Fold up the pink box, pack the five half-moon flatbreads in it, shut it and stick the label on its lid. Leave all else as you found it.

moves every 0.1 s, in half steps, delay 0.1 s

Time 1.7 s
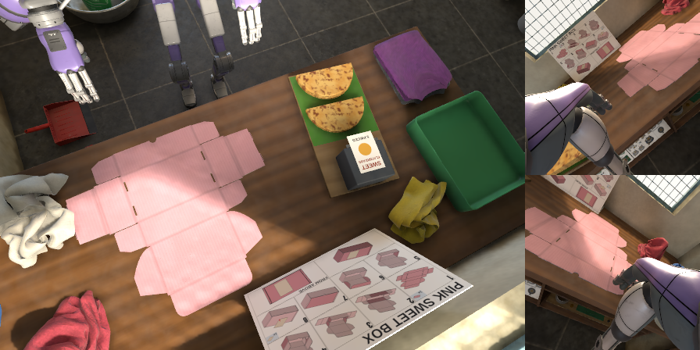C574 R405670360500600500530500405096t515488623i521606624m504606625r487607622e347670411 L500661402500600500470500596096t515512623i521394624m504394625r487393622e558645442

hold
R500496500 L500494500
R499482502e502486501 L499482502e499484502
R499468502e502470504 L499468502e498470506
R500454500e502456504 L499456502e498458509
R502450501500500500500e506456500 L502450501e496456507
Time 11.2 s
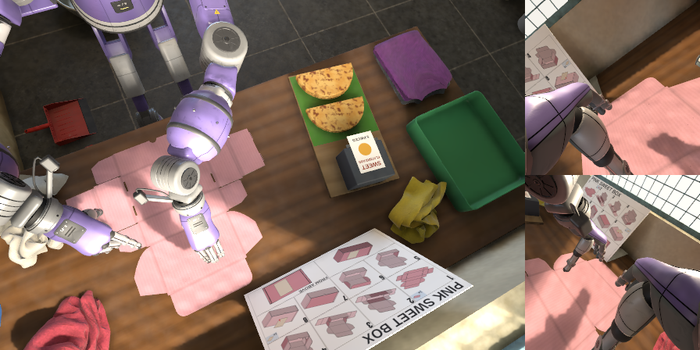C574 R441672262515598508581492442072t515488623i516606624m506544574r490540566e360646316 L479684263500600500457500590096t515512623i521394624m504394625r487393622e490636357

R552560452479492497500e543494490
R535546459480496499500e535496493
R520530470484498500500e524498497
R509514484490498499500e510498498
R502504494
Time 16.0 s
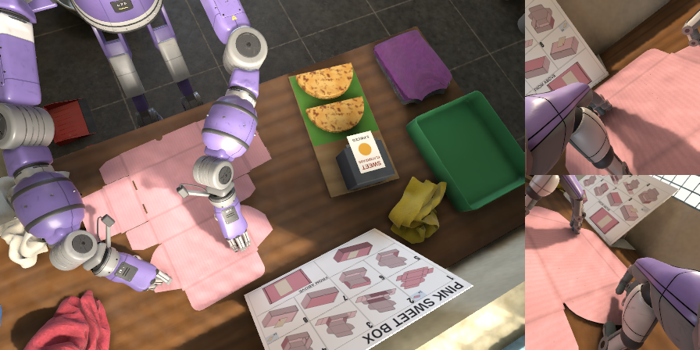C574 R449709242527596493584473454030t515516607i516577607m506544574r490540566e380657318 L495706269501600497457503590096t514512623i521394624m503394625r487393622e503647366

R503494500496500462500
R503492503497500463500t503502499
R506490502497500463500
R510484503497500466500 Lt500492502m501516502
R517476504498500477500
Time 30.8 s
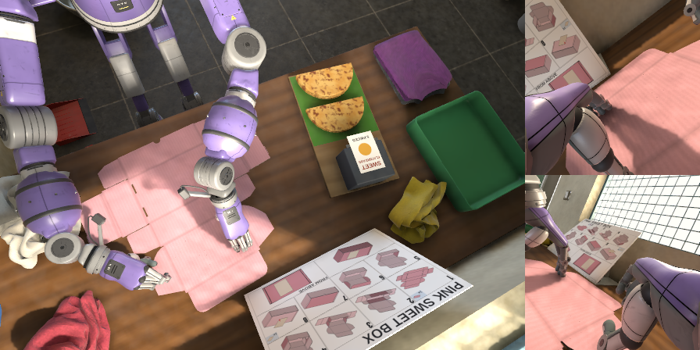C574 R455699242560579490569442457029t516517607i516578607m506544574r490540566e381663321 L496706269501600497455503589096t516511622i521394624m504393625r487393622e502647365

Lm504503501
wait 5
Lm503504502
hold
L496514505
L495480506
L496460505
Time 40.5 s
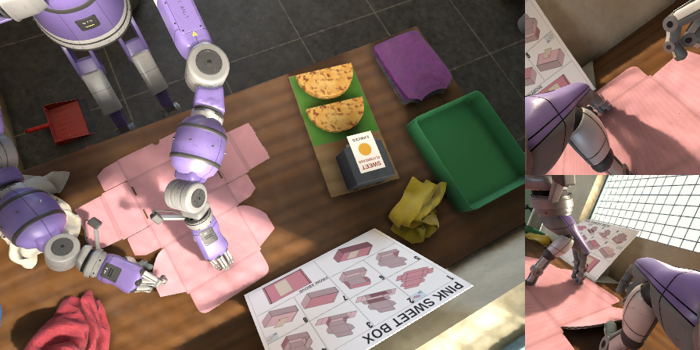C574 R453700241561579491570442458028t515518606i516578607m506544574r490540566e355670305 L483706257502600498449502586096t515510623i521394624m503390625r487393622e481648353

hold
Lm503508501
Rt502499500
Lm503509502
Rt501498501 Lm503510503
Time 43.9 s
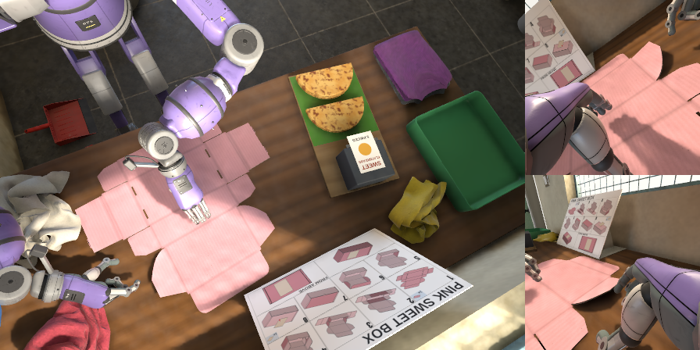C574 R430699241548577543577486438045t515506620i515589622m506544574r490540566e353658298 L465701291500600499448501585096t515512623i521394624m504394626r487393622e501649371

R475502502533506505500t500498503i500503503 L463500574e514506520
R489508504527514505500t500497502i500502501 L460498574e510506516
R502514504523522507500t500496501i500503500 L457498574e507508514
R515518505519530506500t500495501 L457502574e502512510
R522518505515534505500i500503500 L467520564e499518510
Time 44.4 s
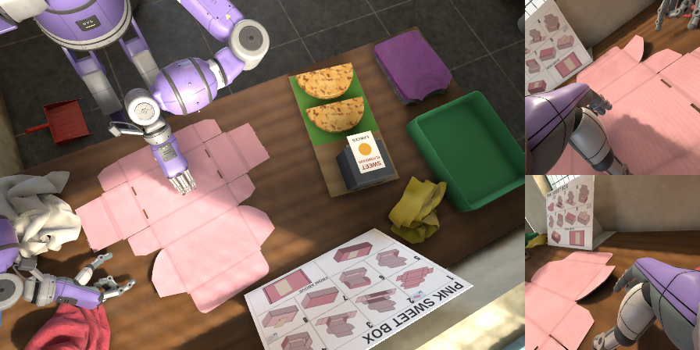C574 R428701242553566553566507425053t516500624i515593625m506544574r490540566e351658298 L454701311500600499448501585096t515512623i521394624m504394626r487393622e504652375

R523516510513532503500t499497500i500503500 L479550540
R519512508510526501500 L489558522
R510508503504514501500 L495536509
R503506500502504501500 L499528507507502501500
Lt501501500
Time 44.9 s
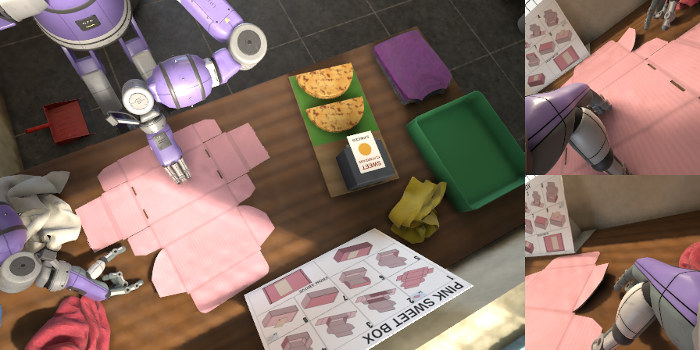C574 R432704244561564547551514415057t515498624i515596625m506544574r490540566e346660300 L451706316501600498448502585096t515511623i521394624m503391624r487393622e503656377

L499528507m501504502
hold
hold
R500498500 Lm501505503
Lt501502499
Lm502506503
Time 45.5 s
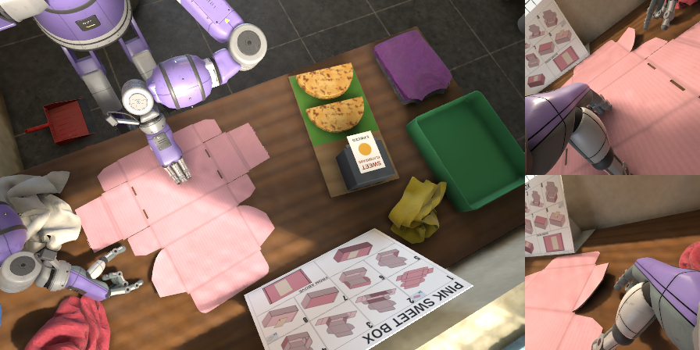C574 R432703244561564547551514415057t515498624i515596625m506544574r490540566e345660300 L451706316501600498448502585096t515511623i521394624m503391624r487393622e503656377

Lt501501499
Lt501500500m502507503
Lt501498501
Lt502497501m501508503
Lt502496501
Lt502496501
Lm502509503
hold
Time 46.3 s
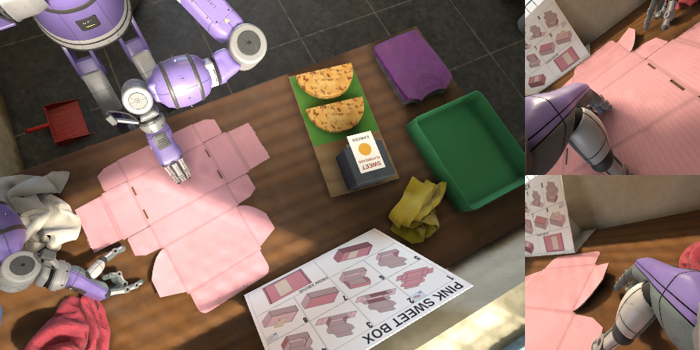C574 R432704244561564547551514415057t515498624i515596625m506544574r490540566e345660300 L451706316502600498448503585096t515511623i521394624m504391625r487393622e503656377

Lm502511503
Lm502511502
hold
Lm502512502
hold
Lm502513503
hold
hold
Lm501514503
hold
Lm501515503
hold
Lm502516503
hold
Lt501497500m502517503
hold
hold
Lt501496501m501518503
hold
hold
Lm501518503
Lm501519503
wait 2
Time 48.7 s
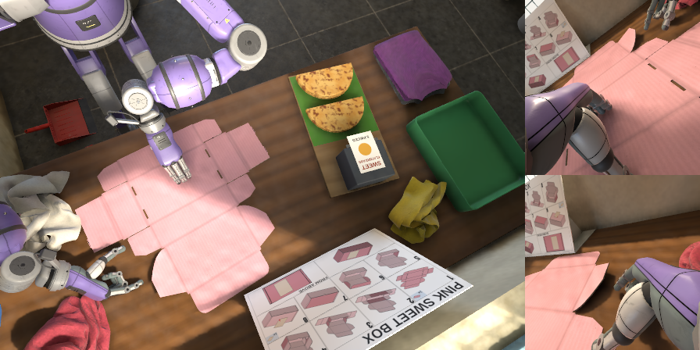C574 R432704244561564547551514415057t515498624i515596625m506544574r490540566e345660300 L451706316502600497448503585096t515512622i521394624m504392625r487393622e503656377

hold
R504502501 Lm502520503
R522504514
R543506526
R555504534
R557502535 Lt500495501
R554500536e514496496 Lm501521502
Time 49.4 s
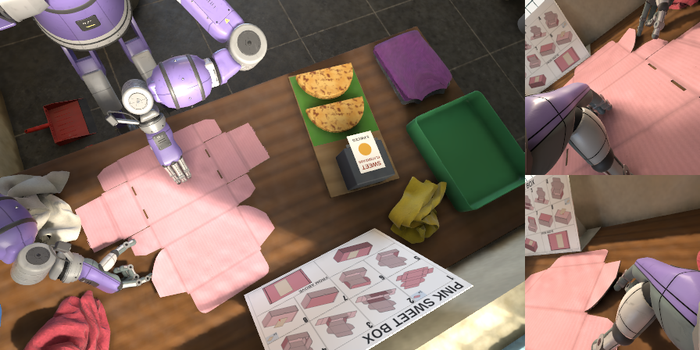C574 R441704250561564547551514415057t515498624i514596625m506544574r490540566e348661300 L451706316502600497448503585096t516513622i521394624m504392625r487393622e503656377

R555500537e515494495
R555500537
R551494539i502500501
R530476539i503498501 Lt500495501m503521502
R504460538i504496502
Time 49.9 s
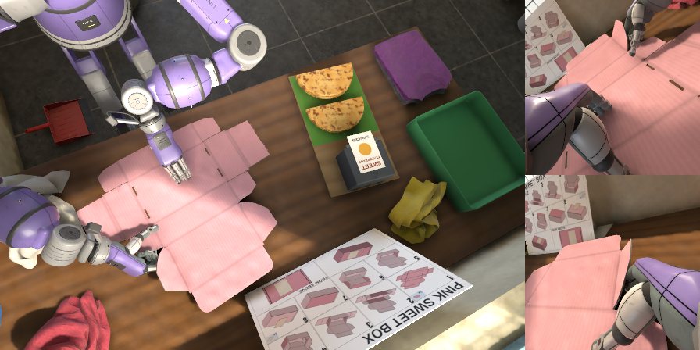C574 R454703260561564547550514415059t515498624i512601624m506544574r490540566e349659299 L451706316502600497447503585096t517513622i521394624m501395625r487393622e503656377

R488456542i505493502 Lt498494501
R481458550i505490503 Lm505518503
R480464554i505488503 Lt498494501
R480464554i504488503 Lt497494501m506517503
R480466554i503487503e459478505 Lm506517503
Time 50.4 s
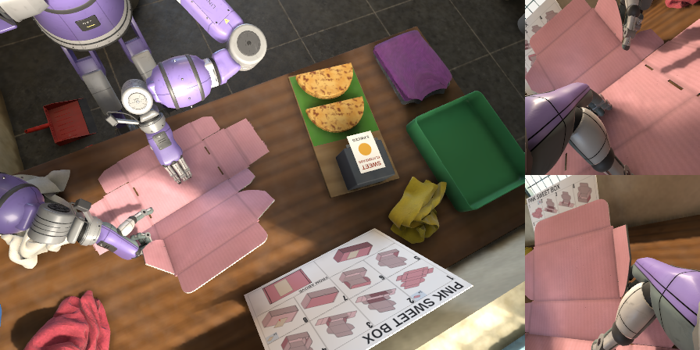C574 R448692270562564546549514414060t515498624i515601624m506544574r490540566e337653300 L451706316502600497447503585096t517513622i521394624m502395625r487393622e503656377

R483468554e464478506
R480472554i502487503e462482510 Lt496494501m507517504
R477480557498494499500m500500501 Lm507516504
R481494552488496492500i502489502
R483508541478496486500 Lt496494501
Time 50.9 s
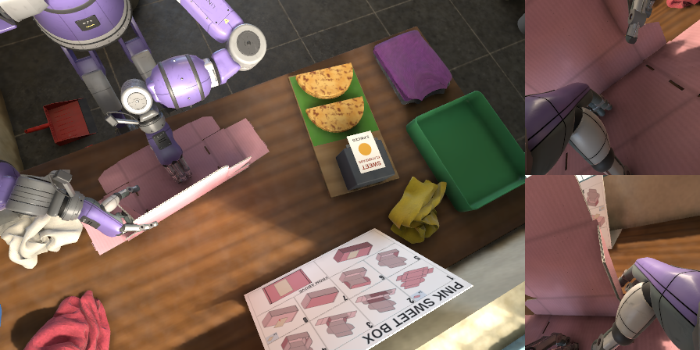C574 R441685283562564545550512414056t515498624i517593626m506543574r490540566e325650304 L452706316503600497446504584096t516513622i521394624m503396626r487393622e503656377

R481516534472496484500 Lm506515502
R483518533470498482500i500495500 Lt495494501m507514502
R485522532470498480500
R487526531470498480500i499497500m500501501
R485530529470498482500 Lt495494501m506513502
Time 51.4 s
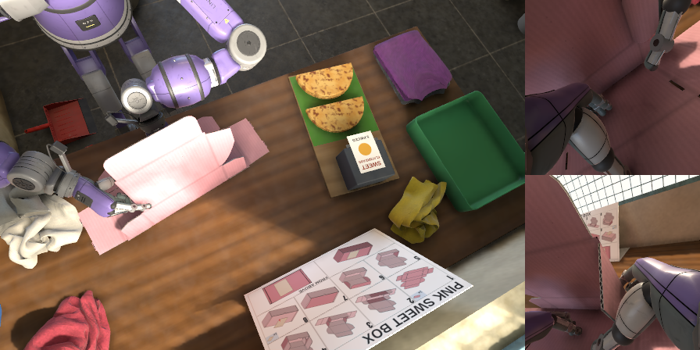C574 R437689292572563529550481416055t515497624i517593626m506543574r490540566e316659314 L452706316503600497446504584096t516513622i521394624m505396626r487393622e503656377

R485530527472500484500i499498500 Lt495494501m505512502
R491520516482500490500 Lt495494501m505511502
Ri499498501
Rm500499500 Lm504510502
Ri500497501
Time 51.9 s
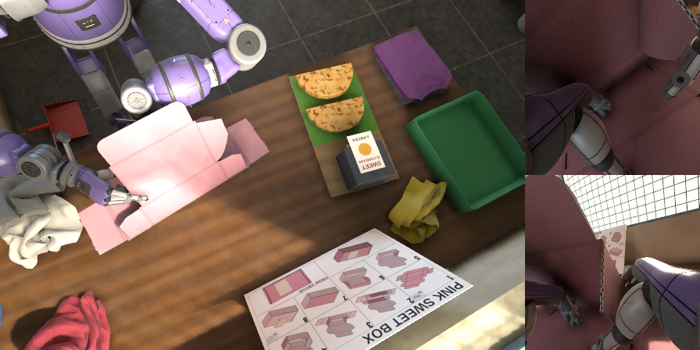C574 R434693296578559519548462421057t515497624i515595626m506544575r490540566e313667323 L451706316502600497447504584096t515513622i521394624m506396626r487393622e503656377

Lt495495501m503509502
Ri500497500 Lm503508502
Ri500498500
Lm503507502
Rm500499500 Lt495495500
Lt495494501m502506502
Ri501498500
Lt494494501m502506502
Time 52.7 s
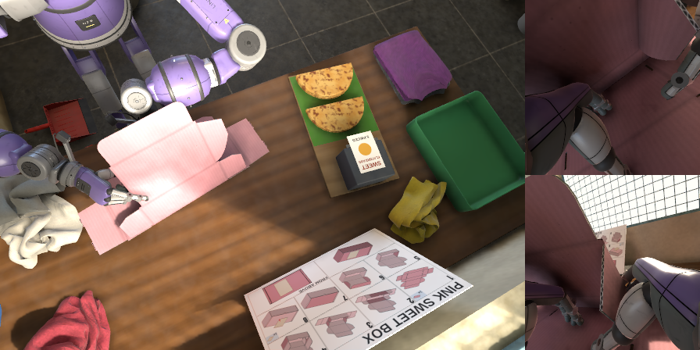C574 R434693296578559519548463421057t515497624i515596625m506543574r490540566e313667323 L451706316502600497447503585096t514512622i521394624m504395625r487393622e503656377

Lt495494501m502505502
Ri500498500 L499530504
Lm502505502
Lm503504502
Rm501500500 Lt496495501
R508496488509500505500i500498501 Lm503504502
R517488477521498513500
R520482470528496519500 Lm503503502
R522482469529496522500
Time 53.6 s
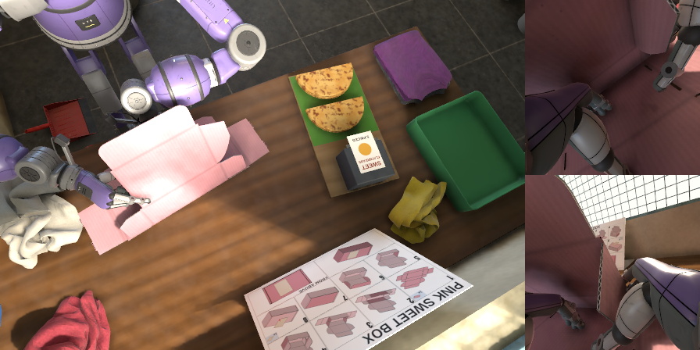C574 R437691293573562529552477418057t515497624i515596626m507543573r490540566e317658313 L451706316502600497447503585096t514511623i521394624m504395625r487393622e503656377

R520482470527496521500i500499500m499501501e535424441 Lt497496500
R520482470528496519500 Lm502502502
R524486463527496518500
R532490451524496518500 Lt495495501
R539500436518498513500i499500500 Lm503502502
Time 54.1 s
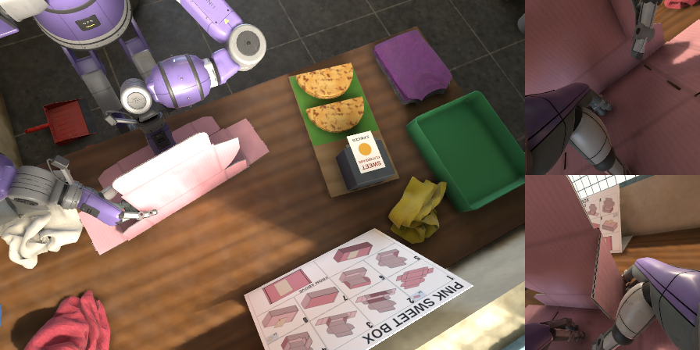C574 R442686284561564547556507418057t515497624i515595626m506544574r490540566e328642300 L451706316502600498447503585096t514511622i521394624m504395625r487393622e503656376

R538510425512500508500i499501500 Lt497495501
R507512424502500504500i500501500m500500501 Lm503501502
R464506432492500501500
R436504437487500500500 Lt498495501
R427504437484500500500 Lm503501502
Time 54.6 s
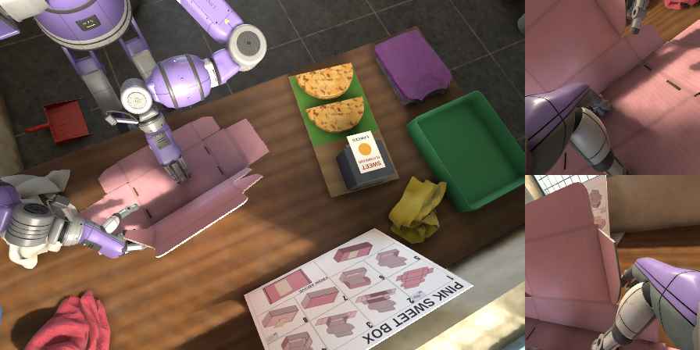C574 R439688266558567547557508418057t515497624i515596626m506544575r490540566e332645299 L451706316502600498447503585096t514511623i521394624m504394625r487393622e503656376

R429504442484500500500 Lt498496501m503501502
R429506442487500500500e469498515
R451504458493500499500 Lm502500502
R483502480
R500504494499500502500
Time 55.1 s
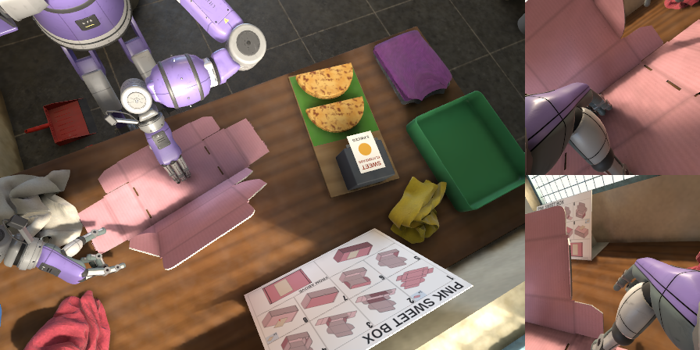C574 R424688254559570541557500418057t515497624i515596626m506544575r490540566e326645302 L451706316502600497447503585096t514511623i521394624m504395626r487393622e503656377

Lm503499502
Lt499497500
Lm503499501
hold
Lt499496501
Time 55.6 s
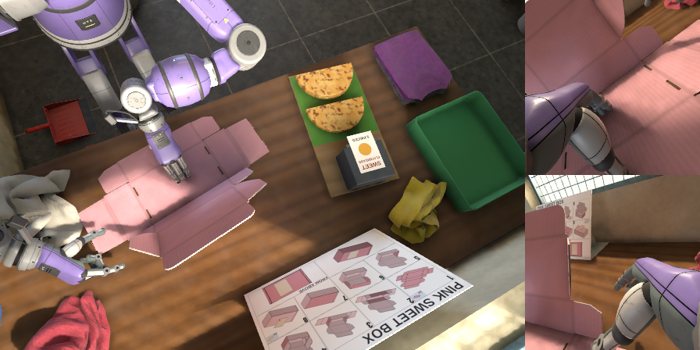C574 R425688254558571540557500418057t515497624i515596626m506544575r490540566e326645302 L451706316502600498447503585096t515510622i521394624m504394625r487393622e503656377

hold
Lm502499501
Lt499496501
hold
hold
Lt500496501m503498501
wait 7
Lt500497501
Lm502497502
hold
Lt501497501
hold
Lm502497500
Lt501498500
Lm502496500
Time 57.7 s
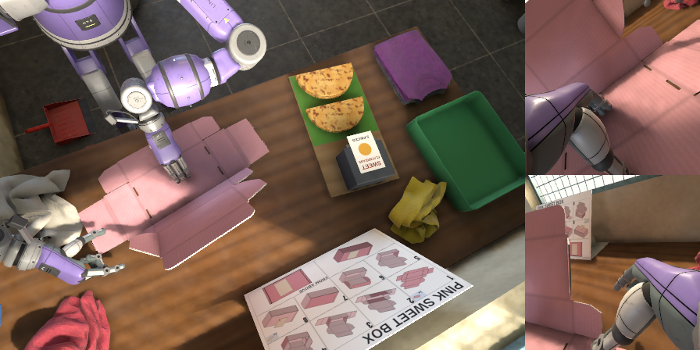C574 R425688254558571540557500418057t515497624i515596626m506544575r490540566e326645302 L451706316502600497448503585096t515510623i521394624m504394626r487393622e503656377

hold
Lt501497501
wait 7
Lt501498500
Lm503496501
hold
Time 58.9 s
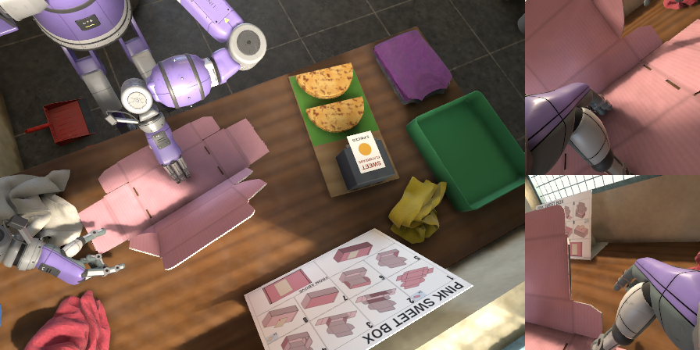C574 R425688254558571540557500418057t515497624i515596626m506544575r490540566e326645302 L451706316502600498448503585096t515510623i521394624m504394625r487393622e503656377

hold
hold
hold
R475490526499498502500t500497500i500503500 L502512501m502496501
R453478555496492502500 L502496501
R463480550490482505500 L504480501503504503500t500500501
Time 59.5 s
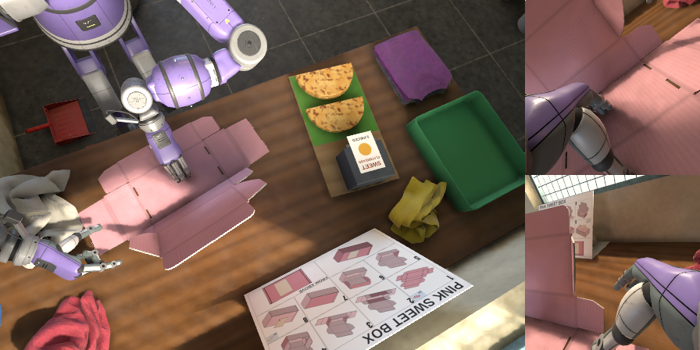C574 R420686260557572540559499419061t515495624i515599626m506544575r490540566e319642305 L451706317501600499448501585096t516509623i521394624m506391626r487393622e503656377

R484486534487474510500 L509468505503508503500t499503501m499500500
R499492526484470510500 L512470510502514501500t499503500m498503499e523472517
R503496521484468510500 L514480515502516501500e525474524
R506496518484468510500 L514486515502514501500t500501500m499502499
R507496516484468510500 L514488515500514500500
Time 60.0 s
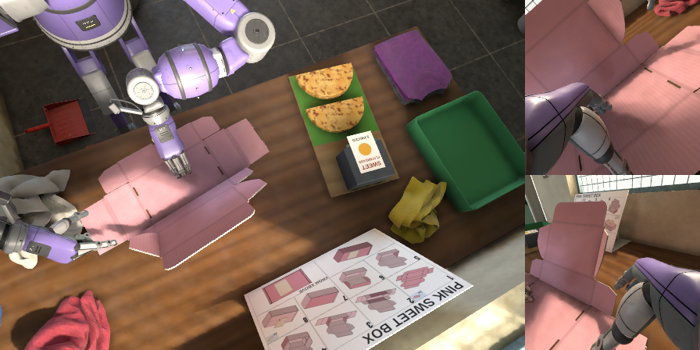C574 R417684267539582542579494438062t515494624i515599626m506544575r490540566e319641305 L454699320500600500458500591096t515512623i521394624m504393625r487393622e508650382

R504498517484470510500 L515490516500516500500
R504496517484468510500 L514492517500516500500
R504496520484468510500 L515492516500514500500
R504496520482470511500 L515490516500514500500
R506496521482470511500 L514490515502516501500
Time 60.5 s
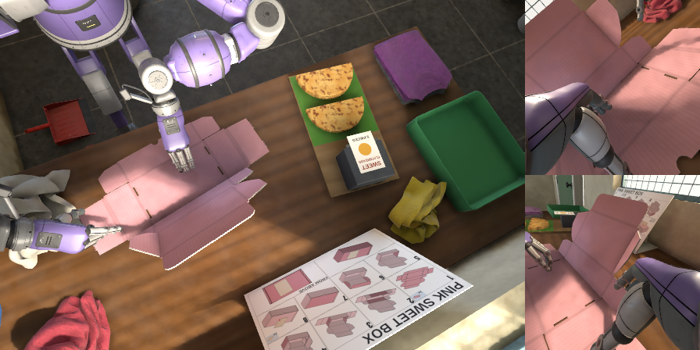C574 R418683272519591536593495465062t515494624i515599626m506544575r490540566e324640302 L458696324501600500471500596096t515512623i521394624m504393625r487393622e514646391

R506498521485470511500e518490489 L514490515502516501500
R504498520484468510500e518488489 L515490516500514500500
R503496518484470510500 L514490515500514500500
R502498513 L508494509
R502500504497494503500
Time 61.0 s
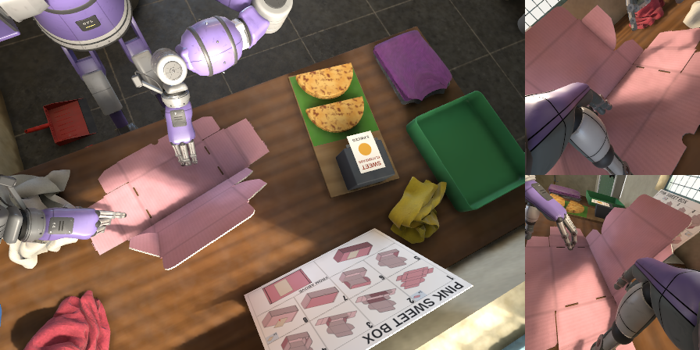C574 R418682277503597526599500489062t515494624i515599626m506544575r490540566e328638299 L461694328500600500484500599096t515513623i521394624m504393625r487393622e517643399

hold
hold
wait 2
R500500503
hold
hold
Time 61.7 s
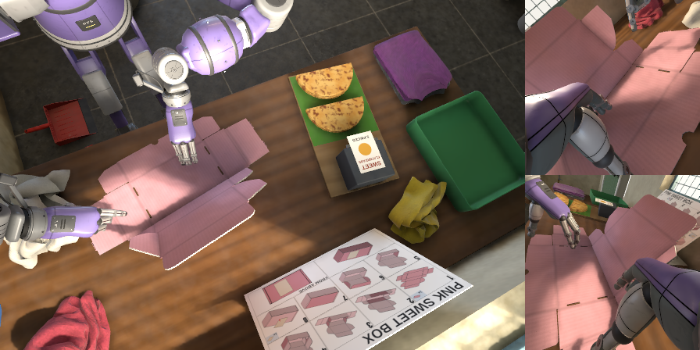C574 R418682277502597526600500490062t515494624i515599626m506544575r490540566e328638299 L461694328500600500483500599096t515513623i521394624m504393625r487393622e517643399

hold
Lm500501500
Li498500500m500515500r500508501
Li496500500m500547485r500538496
Li495500499m501556465r502563471
Lm502543453r502555450
Lm502519464r503529453
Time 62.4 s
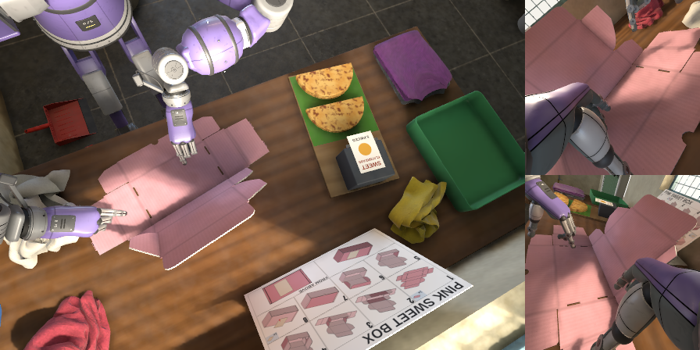C574 R418683277502597526600500490062t515494624i515599626m506544575r490540566e328638299 L461694328500600500483500599075t515513623i516395624m505451593r489455596e517643399

Lr501505472
Li499500500m501502494
Lr500499495
Lm500500499
B499500501
B493495506
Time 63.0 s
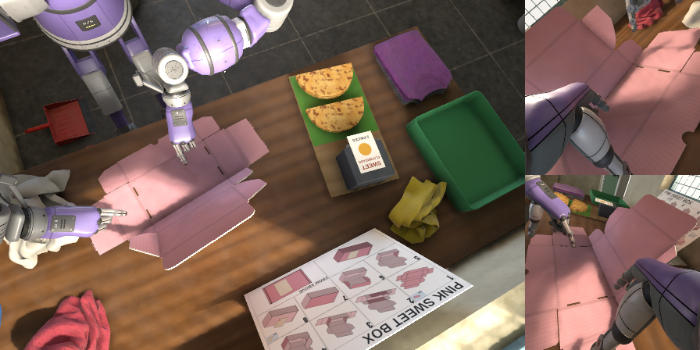C574 R418683277502597526600500490062t515494624i515599626m506544575r490540566e328638299 L461694328500600500483500599072t515513623i515394623m506457574r490460566e517643399

B484486513
B477480519
B477479519
B483484514
hold
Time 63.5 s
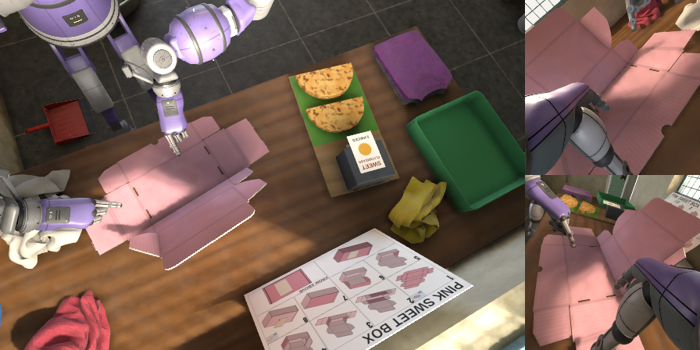C574 R413682282501597526600500496062t515494624i515599626m506544575r490540566e322638300 L453694336501600500478500598072t515513623i515395623m506457574r490460566e505643410

hold
hold
hold
hold
hold
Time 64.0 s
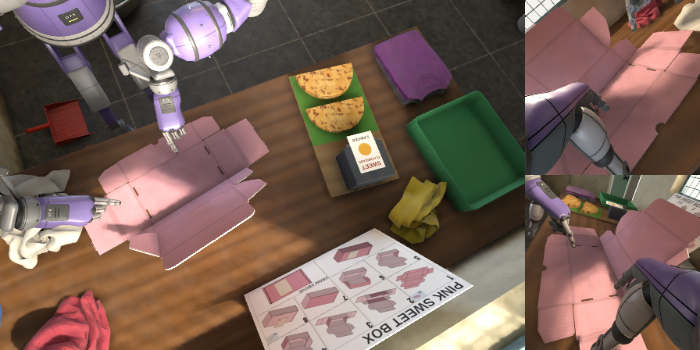C574 R413683283501597526600500496062t515494624i515599626m506544575r490540566e322638300 L453694336500600500478500597072t515513623i515395623m506457574r490460566e505643410

hold
hold
hold
hold
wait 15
R526508509494488498500 L499508504497510500500t500499500i500504501
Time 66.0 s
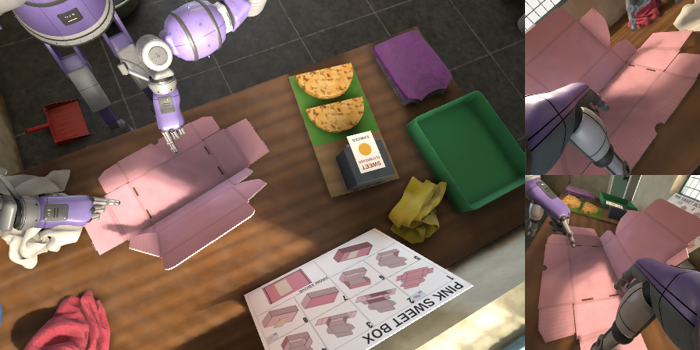C574 R413683282501597526600500496062t515494624i515599626m506544575r490540566e322638300 L453694336500600500478500597072t515513623i515395623m506457574r490460566e505643410

R552516516490476497500 L495516509496520499500t500493501i500514502
R564520521487470497500 L495520512494524500500t500488501i500518496
R564520521487470497500 L495520512493524499500t500486501i500515493
R562520519487470497500 L497518513493524499500t500487496i501512486
R561520518487470497500 L497518513494524500500t500488489i501508488
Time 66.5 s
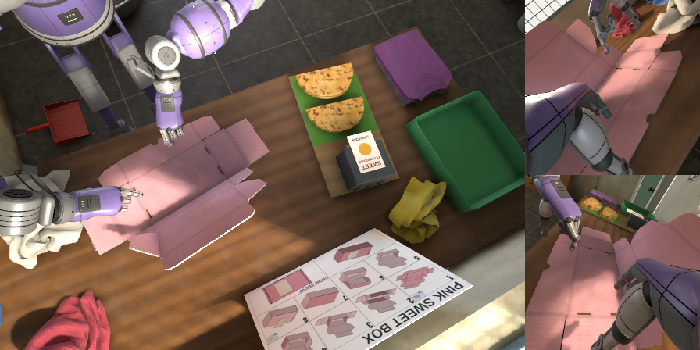C574 R429688287498599515597498522062t515494624i515599626m506544575r490540566e338643296 L452699339501600495499505600046t515497624i515416617m506457574r490460566e506644418

R561520518487472497500e566504494 L497520510494522500500t500487483i500504492
R562520519487472497500 L495520509494522500500t500492488i500503496
R560522520487472497500 L497518510494524500500t500495492
R555532518488472495500 L497518510494524498500t499499500
R542554512490478497500 L498518509494522498500t500495500i501506498m500500498r500500498
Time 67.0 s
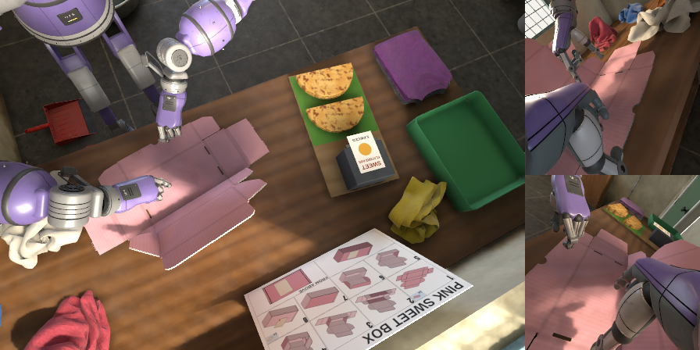C574 R446694292499600503588499548062t515494624i515599626m506544575r490540566e356646296 L451704341500599490521510597029t516484608i516423608m506457574r490460566e506645425

R528574508494486498500 L498518509494522500500t500500499i500500499m500499500r500500501
R513564503497494497500 L499516504500514503500t501500498i500499500m500500501r500500501
R504542501 L500514500506504505500m500500501r500500501
R500530500 L500514497508500507500
R497534500 L503514497506500505500e500494487
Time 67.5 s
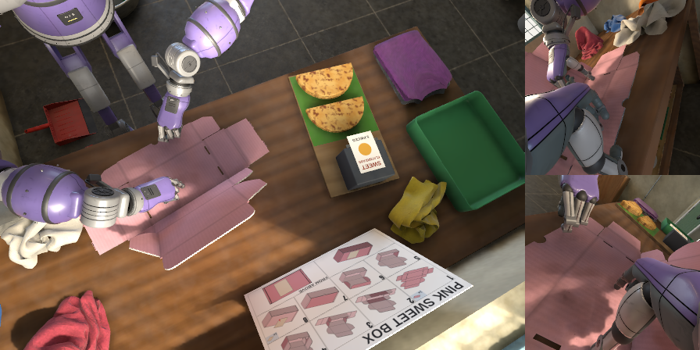C574 R450706293501600500585499553063t515493624i515598626m506544575r490540566e361652299 L450708342496600491530510595029t516483607i516423608m506456574r490460566e506644426

R496538499i500501500 L504510495
R496538499500500503500t500503501i500502499 L504504495502500501500
hold
Rt499504501i499503499
hold
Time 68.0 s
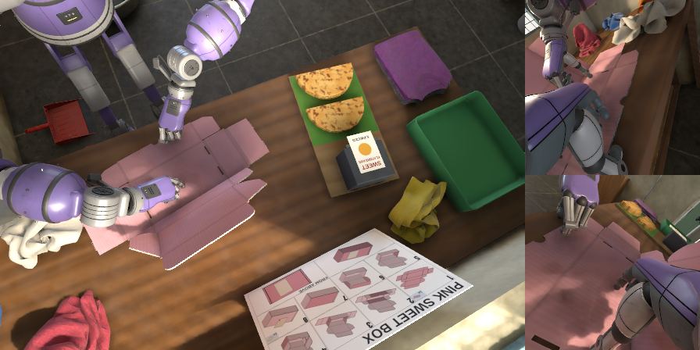C574 R450706293502600500584499554064t516492624i515598626m506544575r490540566e361652299 L451709342495600492530509595029t516483607i516423608m506456574r490460566e506643425

Rt499505501i499503499
Rt499506501i499504499 L504502495
hold
Rt499506501 L504502495
Rt499507501i500503499
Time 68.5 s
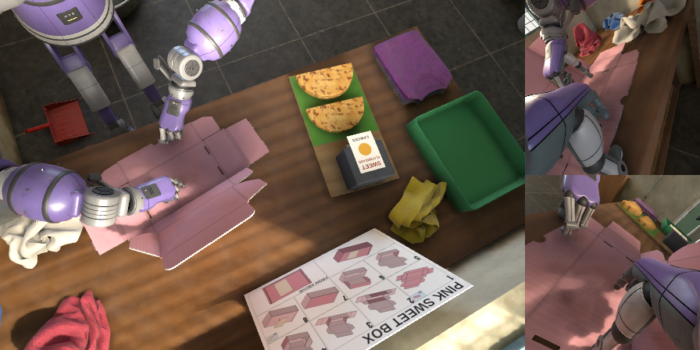C574 R450706293501600499584500554065t515492624i515600625m506544575r490540566e362652299 L451709342495600492530509595029t516483607i516423608m506456574r490460566e506643425

hold
Rt499508502
L504506495
Rt498508502 L509514489
Rt498509502i500501500 L513516485
L516510482498500499500
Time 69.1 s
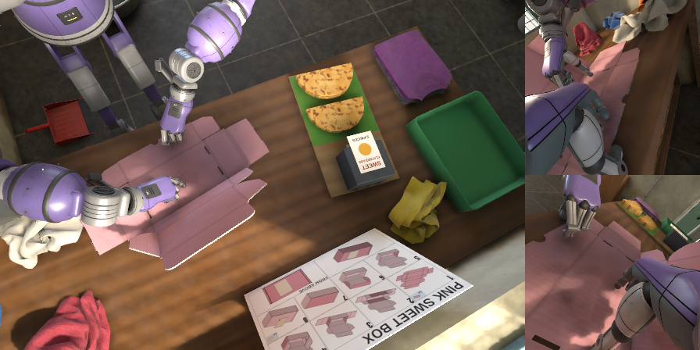C574 R450706293501600499585500553064t515493624i515601625m506544575r490540566e362652299 L452710341495600492530509595029t517483607i516423608m506456574r490460566e506644424

L516508482492500493500
Rt499506501i501500500 L512506486480500486500t498500500
Rt500507501i501494501m500500499 L508504491473500482500
Rt500511502i501489502m500500497r500500497 L507504492469500481500t496499500
Rt500515503i501486503 L507504492469500481500t495498500
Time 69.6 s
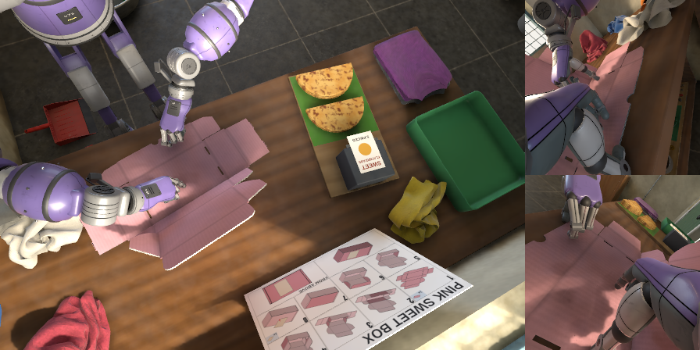C574 R450706293501600499585499553065t515492624i514600625m506544574r490540565e362652299 L453709339507597476532521593031t519485607i516423608m506456574r490460566e505649428

Rt500513502i501488502m500500497r500500497 L507502492470500480500t494498499
Rt500511502i501491502m500500497r500500497 L508498491470500480500
Rt500513502i501489502m500500497 L509494489469500481500t493497499
Ri502490502m500500497r500500497 L508486491469502481500t494497499e490518523
Rt500512502i503491502m500500497r500501497 L506476490472502481500
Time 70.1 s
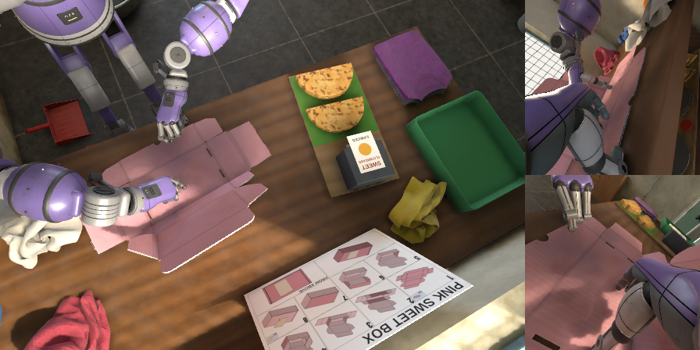C574 R450706292501600499585499553065t515491624i511599625m506544569r490540560e362652299 L454706338523584452537538585030t516485607i516423608m506456574r490460566e502656435

Rt500510502i504492502m500500497 L510470485479500487500t495497499
Ri504493502m500500497r500501498 L509470484491500495500t502500500
Rt500508502i504494502m500501498r500501499 L513472479503500503500t504501500
Ri503495502r500501500 L518474473515500510500
Rt499507502m500500501r500500501 L516478475518500513500
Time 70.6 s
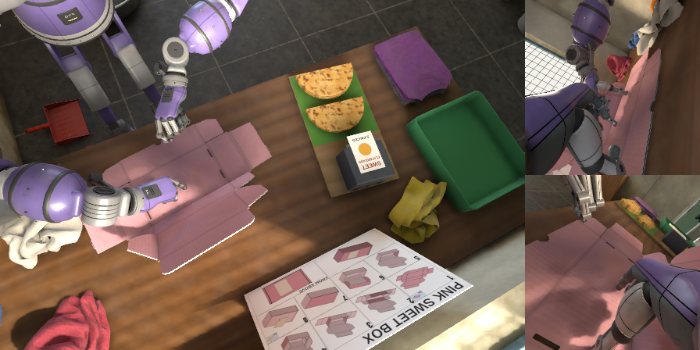C574 R450706292501600499585500553065t516492624i512599625m506545565r490542558e362652299 L458698333525582448538541583028t515483606i516423608m506456574r490460566e503653433

Rt499509502i503494502m500499502r500500502 L509490484
Rt500513502i504490502m500500501r500500501 Lt500501500
Rt500519502i504483502 L501502498
Rt500525502i504477502m500501498r500501498
R492522501t500522503i504480503m500500498e497500500 L496506505506502502500
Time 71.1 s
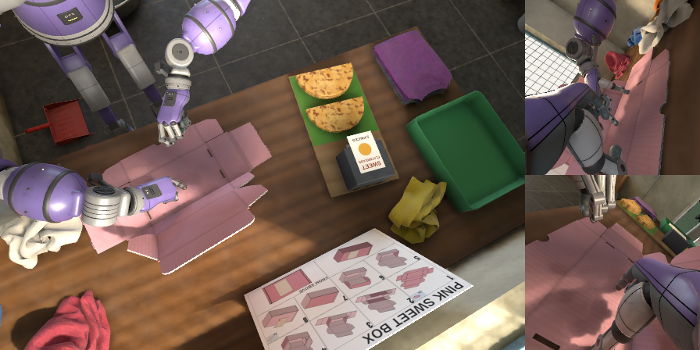C574 R451706292501600499585499553065t516492624i512599625m506545566r490542559e361652299 L458697331523585452537538585029t516483607i516423608m506456574r490460566e504651432

R490492502t500518503i504485503m500500497r500501498 L484518518516504509500
R506474508t501509502i503493502r500500498 L478524526524504515500
R537476518502502501500t500497500i501504500 L475524526525504516500
R559486527500504500500t500486498i500514498m500499511r500496508 L479522521525504516500
R566498530r501496508 L488522514527504518500
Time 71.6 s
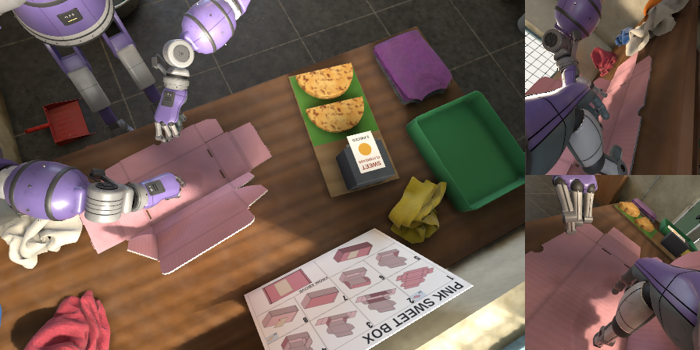C574 R457702296500600500585500552050t515503626i515592627m506544565r490542557e367649299 L452703338510595469536525590029t516483607i516423608m506456574r490460566e505648430

R563504531500504500500r500497507 L498520506527502518500
R565506532r500501504 L499520502527500518500e506476471
R555510528 L500516500524500515500
R528522513500502500500 L501514498515500510500
R506532502e505510507 L501514496509500505500
